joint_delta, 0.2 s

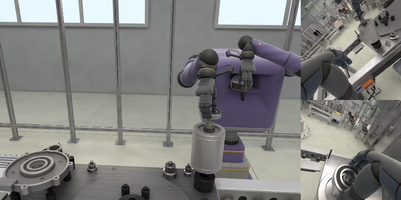R joints 88 18 -36 52 29 -85 43, 723 -281 1207, 15 18 -97, 90 -44 5, 64, tips 17 1 106, 26 81 107, 7 81 107. L joints 103 -5 -68 98 62 -115 91, 406 -83 1218, 0 0 -100, -100 0 0, 83, tips 17 11 104, 26 -92 107, 7 -92 107. Torso joints 384. Camera 1540 -441 1532, -94 -6 -34, -6 100 1

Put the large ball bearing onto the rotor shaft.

R485505501512498504504485t501529498i500479498m500489500
